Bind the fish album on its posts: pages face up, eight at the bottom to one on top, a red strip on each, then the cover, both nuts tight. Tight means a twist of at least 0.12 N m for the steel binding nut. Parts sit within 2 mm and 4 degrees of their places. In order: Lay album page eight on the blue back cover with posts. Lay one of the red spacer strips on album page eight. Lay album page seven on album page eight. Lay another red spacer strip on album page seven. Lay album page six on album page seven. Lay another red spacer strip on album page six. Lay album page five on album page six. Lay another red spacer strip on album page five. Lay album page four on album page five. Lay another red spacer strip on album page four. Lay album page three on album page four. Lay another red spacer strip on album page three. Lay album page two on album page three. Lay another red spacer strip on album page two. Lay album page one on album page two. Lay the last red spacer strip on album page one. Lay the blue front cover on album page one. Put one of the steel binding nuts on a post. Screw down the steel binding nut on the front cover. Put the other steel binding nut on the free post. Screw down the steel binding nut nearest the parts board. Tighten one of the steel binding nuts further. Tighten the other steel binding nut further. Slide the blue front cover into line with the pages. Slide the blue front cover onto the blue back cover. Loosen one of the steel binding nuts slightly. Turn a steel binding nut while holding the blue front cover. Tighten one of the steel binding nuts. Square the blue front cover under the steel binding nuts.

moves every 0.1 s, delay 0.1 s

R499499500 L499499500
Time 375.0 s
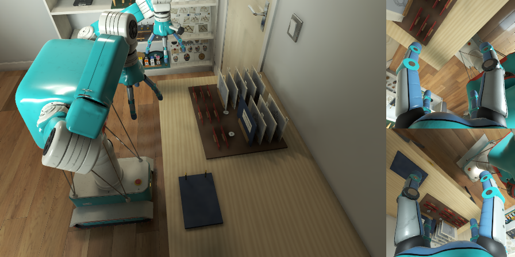C547 R457616387500600501489499599126t500427623i572500623m500572623r428500623e438598328 L472627473500600500511500401126t500573623i573500623m500427623r427500623e450606535

R499496500 L499496500
R498489500e497490500 L498489500e498492499
R497481500500500499500e495482500 L498481500500500499500e497484499
R497475500e497479501 L497475500e496479498
R499475500e499480502 L498475500e496479497
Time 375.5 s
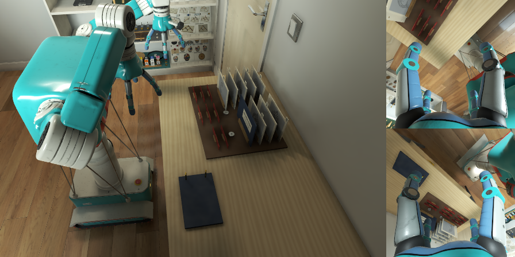C547 R457611387501600501489500599126t500427623i572500623m500572623r428500623e437594328 L472621474501600500511500401126t500573623i573500623m500427623r427500623e449602534

R500478500e499481501 L500478499e497480498
R499479500e498480500 L500478500e497480498
R499479500e498480500 L499478500e497479499
R499479500e498480500 L499479500e497479499
R500479500e498480500 L500480500e497480499
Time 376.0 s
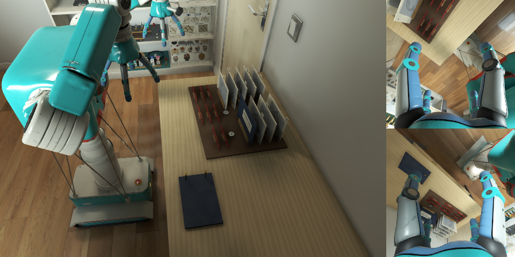C547 R457599387501600500489500599126t500427623i572500623m500572623r428500623e437583329 L472609473501600500511500401126t500573623i573500623m500427623r427500623e447590533

R500479500e498480500 L500480500e498481499
R499480500e499481500 L499480500e498481499
R499484500e499482499 L499483500e499483500
R500491500e499488499 L500491500e500490501
L500497500500500501500e500497500
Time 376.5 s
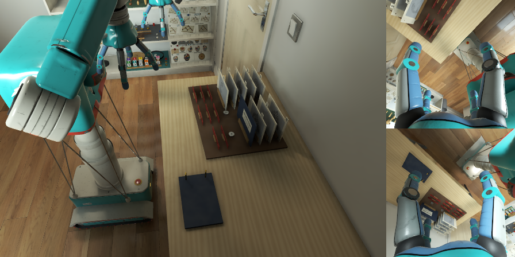C547 R457589387501600501489500599126t500427623i572500623m500572623r428500623e436572328 L472600473501600500511500401126t500573623i573500623m500427623r427500623e446580533

R500499500500500501500
hold
hold
hold
L499498499
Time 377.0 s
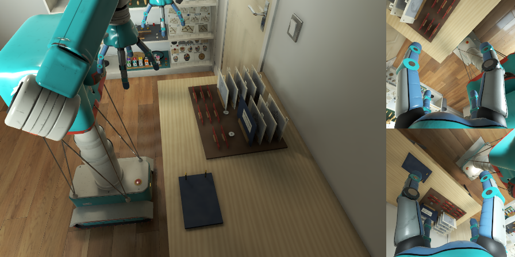C547 R457590387500600501489499599126t500427623i572500623m500572623r428500623e436571328 L472600474500600500511500401126t500573623i573500623m500427623r427500623e446579533

L499499498499500500500
L497500495497500501500
L495500492495500502500e500501502
L494501489493501503500e499499503
L493501487491501505500e499500504
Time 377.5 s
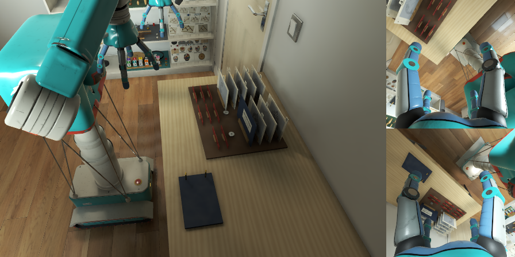C547 R457590387500600500489500599126t500427623i572500623m500572623r428500623e436571328 L471601471498600494511494401126t500573623i573500623m500427623r427500623e446580533

L491501483489500506500e500502504
L490501480487499507500e500503505
L488500478485499508500e500503505
L487498476483498510500e500504506
L486494474482497512500e499503507
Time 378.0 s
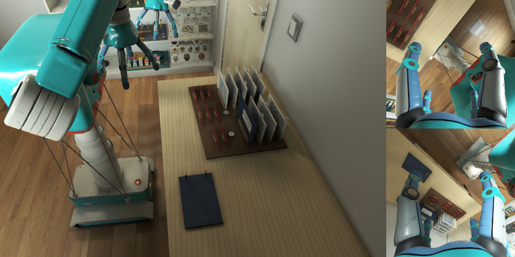C547 R457590387500600500489499599126t500427623i572500623m500572623r428500623e436571328 L466603459485594470514472405126t500573623i573500623m500427623r427500623e446580535

L485491473481495513500e499504508
L486488472479493515500e500505508
L488483473478492517500e500505508
L491479474478490519500e500505507
L495475475478488520500e499506509
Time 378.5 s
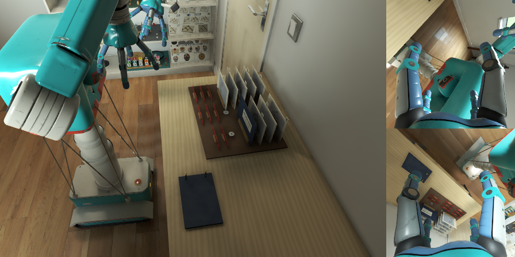C547 R457590387500600500489500599126t500427623i572500623m500572623r428500623e436571328 L458596443467569435537446424126t500573623i573500623m500427623r427500623e446582539

L501472477478485522500e499506509
L508470480478483525500e499506509
L516470484479481527500e499508510
L525472489481478528500e499508510
L534476495482476530500e497506512
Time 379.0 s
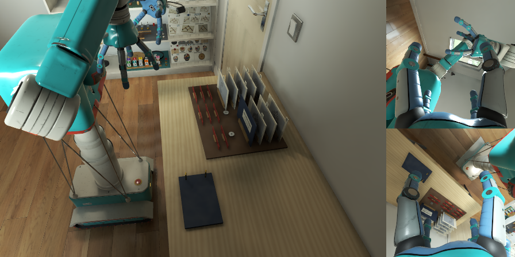C547 R457590387500600501489499599126t500427623i572500623m500572623r428500623e436571328 L463580432473520406580451466126t500573623i573500623m500427623r427500623e445586544

L541482501483475531500e497505511
L548489508486473532500e497505511
L552495515488472534500e496504511
L553500523489471536500e493498512
L551506532490470538500
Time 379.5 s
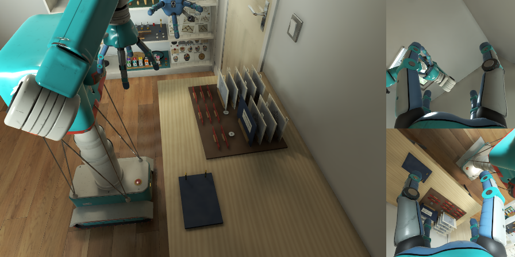C547 R457590387500600500489499599126t500427623i572500623m500572623r428500623e436571328 L490573436522490403597508521126t500573623i573500623m500427623r427500623e443588550

L546511539491469538500e488490515
L538517544492470538500e488489513
L530524548493471538500e486487513
L520529550494471537500e485487513
L510534551496472536500e485488512
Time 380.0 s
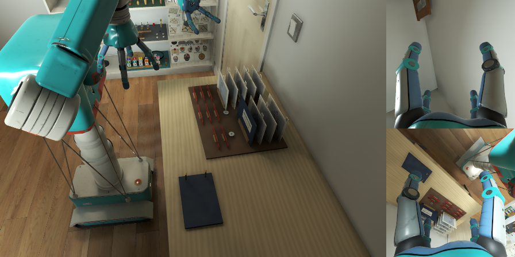C547 R457590387500600500489500599126t500427623i572500623m500572623r428500623e436571328 L513584460572513431543570558126t500573623i573500623m500427623r427500623e437583557

L500537551497473536500e485489512
L489538549498474535500
L480537546500476534500
L472536544501477533500
L466531540501479531500e486492509
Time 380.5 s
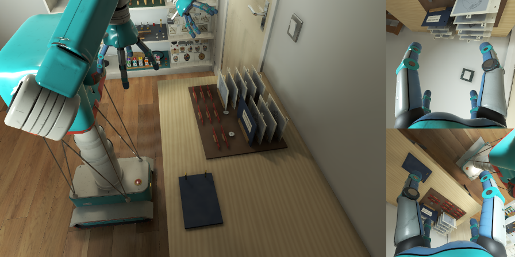C547 R457590387500600500489499599126t500427623i572500623m500572623r428500623e436571328 L509607489572561468462574556126t500573623i573500623m500427623r427500623e429578564

L462526535501481529500e486491508
L459522531502483527500e488493507
L458518527503486526500e489495506
L459513524503487524500
L461509520503489521500
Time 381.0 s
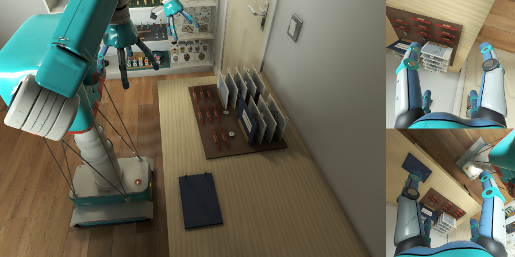C547 R457590387500600500489500599126t500427623i572500623m500572623r428500623e436571328 L487622507538592490415539536126t500573623i573500623m500427623r427500623e421574569

L464505516503491519500
L468502513503493517500
L473501511502494514500e494496502
L477500509502495511500
L481498506502497509500
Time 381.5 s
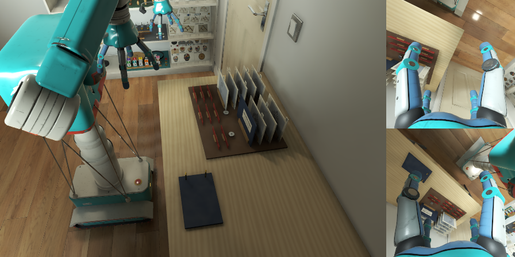C547 R457590387500600501489499599126t500427623i572500623m500572623r428500623e436571328 L468625516508600498403508523126t500573623i573500623m500427623r427500623e417573572

L488498504501498506500
L494498502501499503500
hold
hold
hold
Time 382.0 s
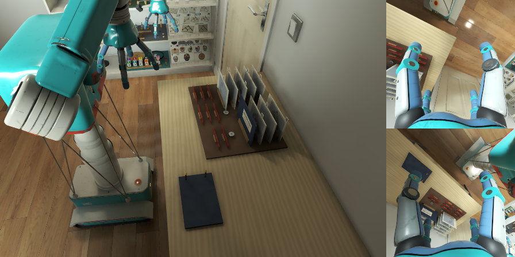C547 R457590387500600500489499599126t500427623i572500623m500572623r428500623e436571328 L463625517500600500402500521126t500573623i573500623m500427623r427500623e416573572

hold
L499498500
L499497500
hold
L499497500
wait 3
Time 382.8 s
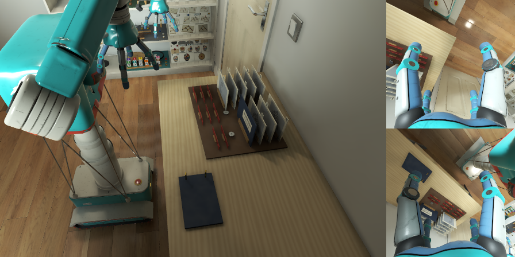C547 R457590387500600500489499599126t500427623i572500623m500572623r428500623e436571328 L463624517500600500402500521126t500573623i573500623m500427623r427500623e415573572

hold
R497500502502498501500
R495501506504497503500
R494502508506496505500
R492503511509494507500e498502497
R489503514511493508500e496501496
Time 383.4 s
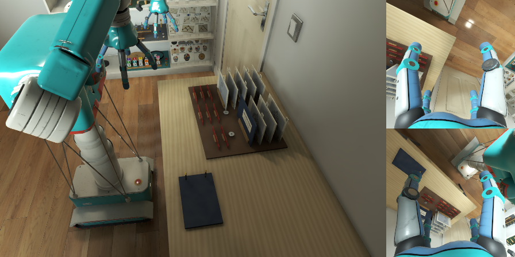C547 R455591390494600508484492598126t500427623i572500623m500572623r428500623e436572328 L463624517500600500402500521126t500573623i573500623m500427623r427500623e415573572

R487502517513492509500e497502496
R486501520516492510500e498505495
R484499522519492512500e498506495
R483495523521492513500e498506494
R484490525524494513500e497506494
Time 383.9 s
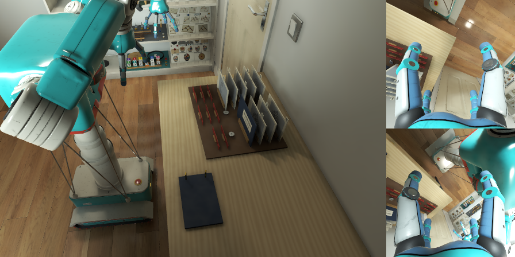C547 R447592402472590534474459587126t500427623i572500623m500572623r428500623e435574326 L463624517500600500402500521126t500573623i573500623m500427623r427500623e415573572

R486486526526496514500e496507493
R490480526528499514500e496507493
R495475525530502515500e495507492
R501471523531506515500e494508491
R511467520531510515500e494508491
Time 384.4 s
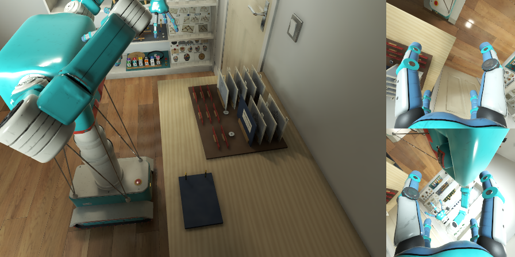C547 R442581417451551571489416552126t500427623i572500623m500572623r428500623e433578322 L463624517500600500402500521126t500573623i573500623m500427623r427500623e415573572

R522466516531515515500e494508492
R533469512529520516500e493509491
R544473505526525516500e492509491
R553480498522528517500e492509491
R560490491517531519500e492507492
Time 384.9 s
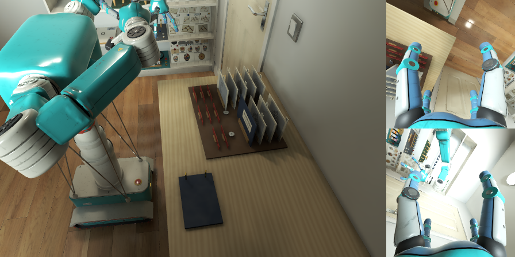C547 R461564424478492597524403498126t500427623i572500623m500572623r428500623e429582317 L463624517500600500402500521126t500573623i573500623m500427623r427500623e415573572

R563503486512532520500e493507493
R560515483507531521500e494507494
R555527482502528523500e496505496
R550538482497526525500e498503498
R542546485491524524500e502502500
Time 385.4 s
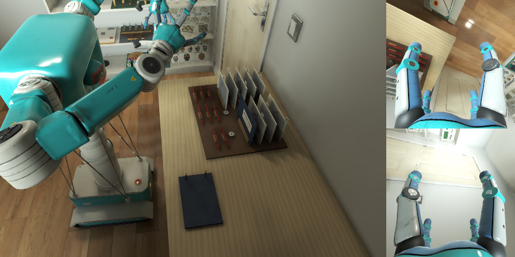C547 R495572415539482590549421463126t500427623i572500623m500572623r428500623e426586314 L463624517500600500402500521126t500573623i573500623m500427623r427500623e415573572

R531548490485520522500e506501503
R521546495481515519500e509498506
R512542499478510516500e512496509
R505536500476507514500e513494510
R498534499474503513500
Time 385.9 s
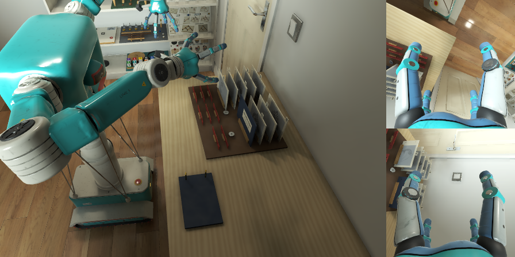C547 R510599411564528572565430470126t500427623i572500623m500572623r428500623e430585317 L463624517500600500402500521126t500573623i573500623m500427623r427500623e415573572

R492531498475500513500
R486529497475498513500
R482526496475496513500
R479521494477494513500
R477518492478493514500
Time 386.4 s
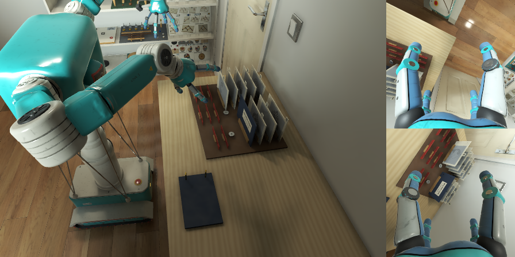C547 R503617410549572549581442503126t500427623i572500623m500572623r428500623e437581323 L463624517500600500402500521126t500573623i573500623m500427623r427500623e415573572

R475514491479492513500
R475510491480491512500
R475507491482491512500
R476504491484491512500
R478501491486491511500
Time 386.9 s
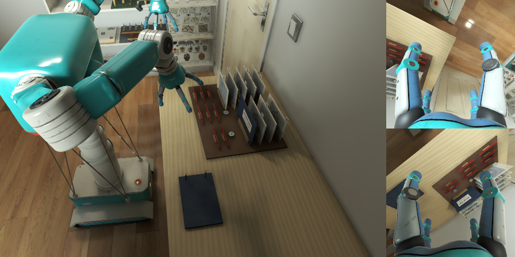C547 R489625404523594524589470534126t500427623i572500623m500572623r428500623e441578329 L463624517500600500402500521126t500573623i573500623m500427623r427500623e415573572

R480500491487492510500
R482498492489493508500
R485497493491493507500
R487497494493494506500
R490497495494496505500
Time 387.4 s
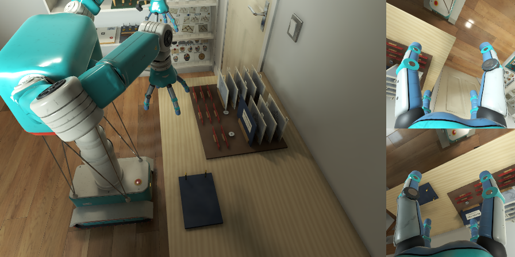C547 R479625399505600505585493552126t500427623i572500623m500572623r428500623e443576333 L463624517500600500402500521126t500573623i573500623m500427623r427500623e415573572

R493497497496497504500
R496497498498498502500
R498497499
hold
hold
hold
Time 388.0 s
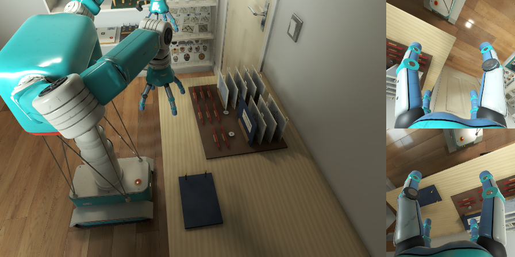C547 R477625398500600500583500555126t500427623i572500623m500572623r428500623e444575334 L463624517500600500402500521126t500573623i573500623m500427623r427500623e415573572

hold
R499498500
R498497500
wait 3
Ri501500500r499500500
Ri506500497r494500497
Ri512500494r488500494
Ri515500491r485500491
Ri515500491r485500491
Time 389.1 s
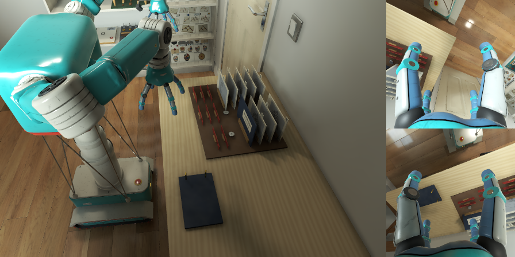C547 R476625398500600500583500555126t500427623i578500621m500572623r422500621e444575334 L463624517500600500402500521126t500573623i573500623m500427623r427500623e415573572

Ri512500491r488500491
Ri509500493r491500493
hold
hold
Ri503500497r497500497 B500500499
B499500494
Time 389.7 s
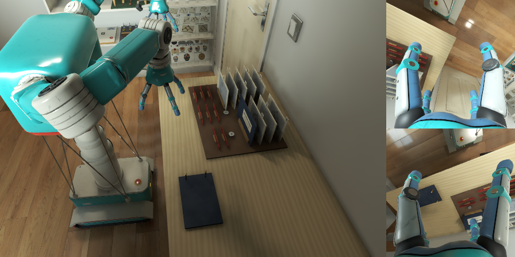C547 R476625398500600500583500555126t500427623i594500611m500572623r406500611e444575334 L463624517500600500402500521126t500573623i573500623m500427623r427500623e415573572

Rr497500497 B498500484
Ri503500497 B497500474
R498498499 B496499466
L499499499 B496498458
R500499499 B495497450
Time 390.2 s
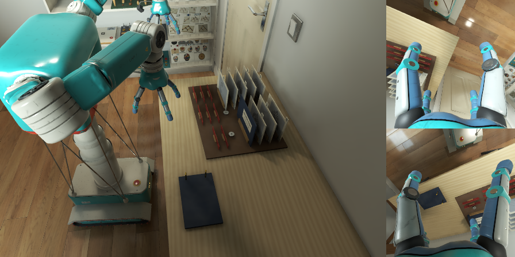C547 R471624392500600500587500549126t500427623i594500611m500572623r406500610e435575330 L466624512500600500404500527126t500573623i573500623m500427623r427500623e422573570

L501499499 B494496442
B493494435
R499498500500501500500 B492492428
B492490421
R499499499 L500499499 B492488414
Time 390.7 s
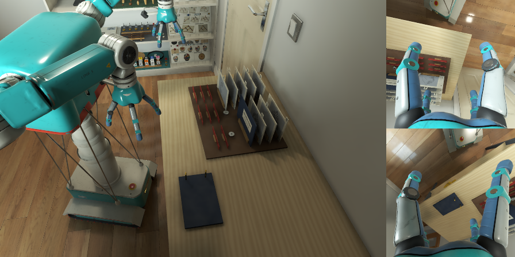C547 R455624375500600500595500530126t500427623i594500611m500572623r406500610e407575322 L474624493500600500411500546126t500573623i573500623m500427623r427500623e443573559

B492486410
B493484406
L499498500 B494482402
B495480403
B495477407
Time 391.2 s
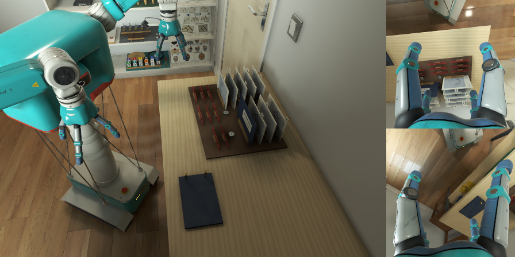C547 R427624357500600500600500502126t500427623i594500611m500572623r406500610e366575320 L479624465500600500428500569126t500573623i573500623m500427623r427500623e467573537

B495475412
B495472417
R499498500 B495470422
B495468429
B496466435
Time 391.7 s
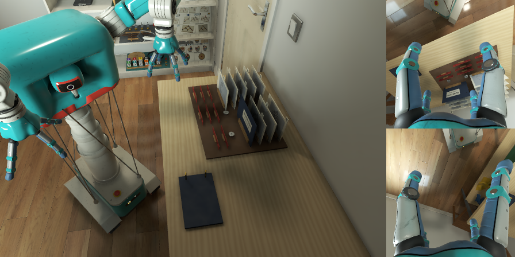C547 R397624346500600500597500474126t500427623i594500611m500572623r406500610e328575328 L477624435500600500450500587126t500573623i573500623m500427623r427500623e487573508

B496464444
R501499499 L500499500 B496462457
B496460465
B497459473
B498457483
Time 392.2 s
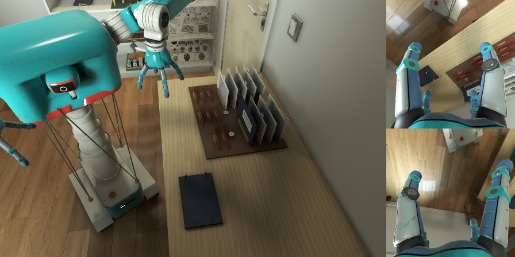C547 R378624344500600500590500457126t500427623i594500611m500572623r406500610e306575338 L473624417500600500466500594126t500573623i573500623m500427623r427500623e495573487

R500499500 B498456496
R501499501500499500500 L501498502 B498455502
B498456497
B498456495
B501455497
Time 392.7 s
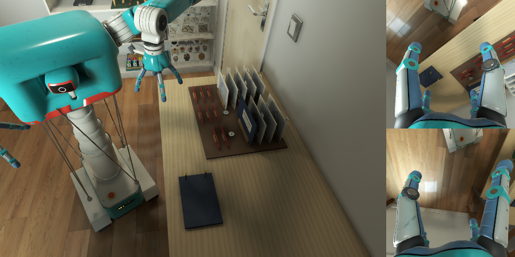C547 R374624343500600500589500454126t500427623i594500611m500572623r406500610e302575340 L472624413500600500470500595126t500573623i573500623m500427623r427500623e496573482

R500498501 B509455499
B520455514
B530456520
B538456521
B546457522
